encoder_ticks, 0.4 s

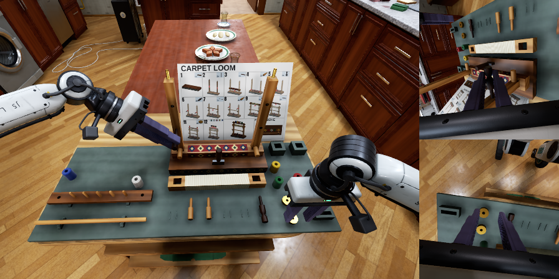R joints 34 54 -52 127 -120 99 58, 335 -232 93, 0 0 -100, -3 100 0, 42. L joints 73 48 -83 88 -62 58 -152, 511 104 189, 2 -71 -70, -4 70 -71, 17. Torso joints 406. Base. Head 0 49. Camera 148 0 612, 66 0 -75, 0 -100 0
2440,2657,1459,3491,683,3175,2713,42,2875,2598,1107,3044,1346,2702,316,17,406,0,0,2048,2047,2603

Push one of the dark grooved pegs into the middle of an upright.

2485,2505,1400,3397,620,3212,2747,42,2875,2590,1110,3029,1347,2707,309,9,406,0,0,2048,2048,2602
